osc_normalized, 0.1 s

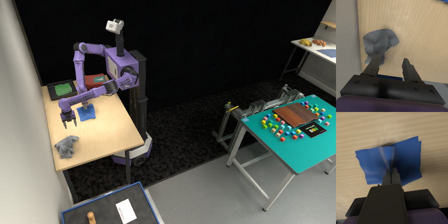R 418 -9 861, 0 0 -100, -13 -99 0, 6. L 610 289 981, 0 0 -100, -99 12 0, 60. Base. Camera 761 1651 2219, -47 -60 -65, -83 56 8

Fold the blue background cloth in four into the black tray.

[0.015, -0.022, 0.063, 0.000, 0.000, 0.000, 0.95, 0.000, 0.000, 0.000, 0.000, 0.000, 0.000, -0.28, 0.000, 0.000, 0.000]
